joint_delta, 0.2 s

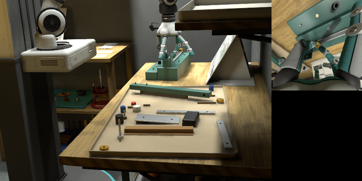R joints -27 23 110 0 47 20, 502 228 101, 1 0 -100, 99 13 1, 81, tips 0 -14 146, 110 -36 131, 8 12 147, -68 95 129, -112 -37 130. Torso joints 574. Base. Camera 764 -1410 438, -24 93 -29, 97 24 -6

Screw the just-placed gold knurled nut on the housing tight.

R501509500501492353500t500500500i501500501m500499500r500500500l499500499 B500500500
